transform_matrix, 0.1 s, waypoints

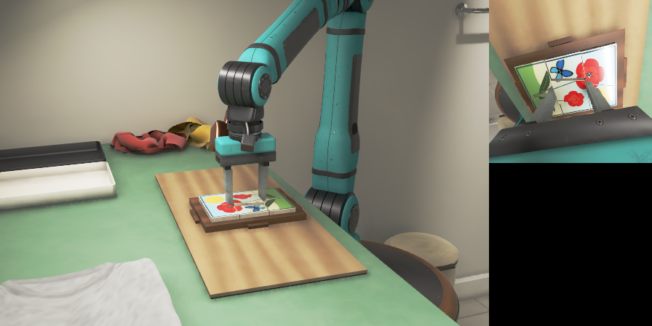R 250 405 42, 0 0 -100, 93 38 0, 57. Camera 146 1482 459, 9 -95 -31, -100 -10 -1
matrix: -0.376 0.926 -0.001 0.250 0.926 0.376 -0.001 0.405 -0.001 -0.001 -1.000 0.042; gripper: 0.057

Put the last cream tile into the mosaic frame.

matrix: -0.384 0.923 -0.001 0.250 0.923 0.384 -0.002 0.405 -0.001 -0.002 -1.000 0.043; gripper: 0.072
